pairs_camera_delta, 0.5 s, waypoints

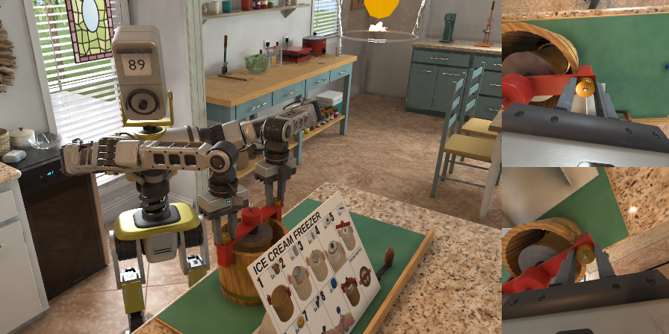R -63 168 1059, 0 91 41, -80 24 -55, 31. L 68 92 1227, 0 91 42, 78 -26 56, 31. Base. Camera 824, 0 -91 -41

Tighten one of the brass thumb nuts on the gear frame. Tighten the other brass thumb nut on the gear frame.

R: position x=+0 y=+0 z=+1 rotation rx=+0.3 ry=-0.2 rz=+0.0 grip=-10 | L: position x=+0 y=+0 z=-2 rotation rx=-0.3 ry=+17.9 rz=+8.5 grip=-10 | base forward=+0 left=+0 turn_left=+0.0
